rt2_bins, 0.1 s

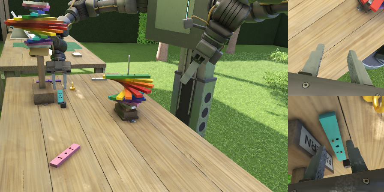R 539 -301 42, 18 47 -87, -93 37 0, 36. L 404 323 244, 19 -37 -91, -89 -46 0, 42. Base. Camera 952 721 427, -64 -68 -36, -74 66 9

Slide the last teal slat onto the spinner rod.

0 128 128 124 128 128 128 171 128 128 128 128 128 128 157 128 128 128
